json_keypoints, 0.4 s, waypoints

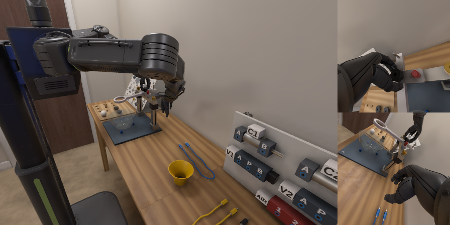R 475 -166 214, 0 0 -100, 27 96 0, 38, tips 12 14 105, 18 65 106, 4 64 106, -11 66 103, -23 67 92. L 516 148 251, -1 -1 -100, -90 -43 2, 42, tips 12 -12 105, 19 -67 105, 5 -67 105, -9 -34 55, -18 -33 50. Base. Camera 59 -813 590, 50 75 -44, 83 -55 2
{"right": {"points": [474.6, -165.9, 333.9, 466.7, -193.8, 213.9, 482.6, -138.1, 213.8], "thumb": [12.4, 13.9, 104.8], "index": [17.9, 64.6, 105.9], "middle": [3.9, 64.3, 105.7], "ring": [-10.6, 65.6, 102.6], "little": [-22.9, 66.6, 91.8]}, "left": {"points": [517.7, 149.1, 370.7, 488.2, 134.3, 251.2, 544.3, 160.8, 250.2], "thumb": [12.4, -12.1, 104.5], "index": [19.5, -67.1, 105.3], "middle": [5.0, -66.6, 105.4], "ring": [-8.7, -34.0, 55.3], "little": [-18.2, -32.8, 49.8]}, "base": [0.0, 0.0, 0.000]}

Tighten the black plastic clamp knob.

{"right": {"points": [473.2, -167.7, 333.9, 465.9, -195.8, 213.8, 481.3, -139.4, 213.9], "thumb": [12.4, 13.2, 104.7], "middle": [3.9, 64.4, 105.7], "ring": [-10.6, 65.7, 102.6], "little": [-23.6, 66.2, 91.6]}, "left": {"points": [516.2, 146.9, 372.7, 500.3, 120.8, 252.5, 532.1, 174.2, 252.8], "thumb": [12.3, -12.3, 104.5], "index": [20.4, -67.4, 105.3], "middle": [5.0, -66.4, 105.4], "ring": [-8.8, -33.3, 55.4], "little": [-17.6, -33.1, 48.8]}, "base": [0.3, 0.7, 0.000]}
